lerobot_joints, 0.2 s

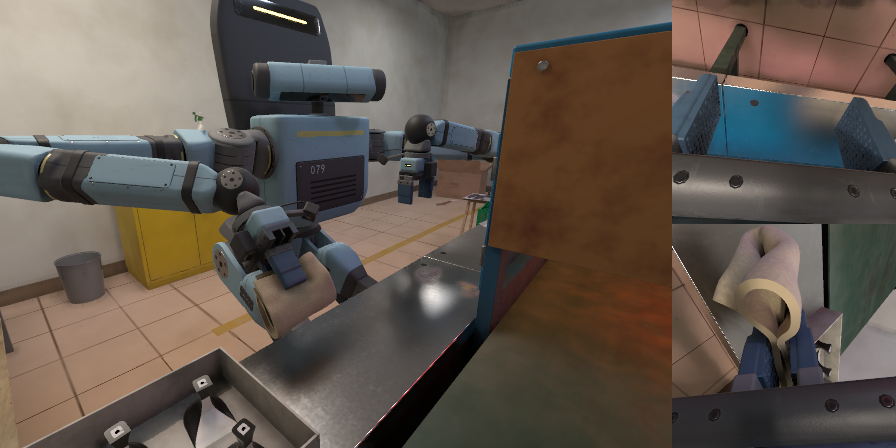R joints 70 95 -77 141 -135 55 -28, 449 -431 843, 74 0 -68, 68 0 74, 12. L joints 89 29 -79 131 -84 99 -77, 361 80 879, 0 0 -100, 0 100 0, 94. Torso joints 78. Camera 794 -700 1060, -65 70 -29, 73 68 -1
{"right_j1.pos": 69.7, "right_j2.pos": 95.5, "right_j3.pos": -77.3, "right_j4.pos": 141.2, "right_j5.pos": -135.3, "right_j6.pos": 54.5, "right_j7.pos": -28.4, "right_grip.pos": 13, "left_j1.pos": 88.9, "left_j2.pos": 28.7, "left_j3.pos": -79.0, "left_j4.pos": 131.0, "left_j5.pos": -83.9, "left_j6.pos": 98.5, "left_j7.pos": -77.3, "left_grip.pos": 100, "t1.pos": 78.1}

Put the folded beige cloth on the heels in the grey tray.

{"right_j1.pos": 77.2, "right_j2.pos": 98.9, "right_j3.pos": -80.1, "right_j4.pos": 138.0, "right_j5.pos": -128.6, "right_j6.pos": 50.9, "right_j7.pos": -36.5, "right_grip.pos": 8, "left_j1.pos": 88.8, "left_j2.pos": 28.7, "left_j3.pos": -79.2, "left_j4.pos": 131.1, "left_j5.pos": -84.2, "left_j6.pos": 98.4, "left_j7.pos": -77.3, "left_grip.pos": 100, "t1.pos": 80.2}
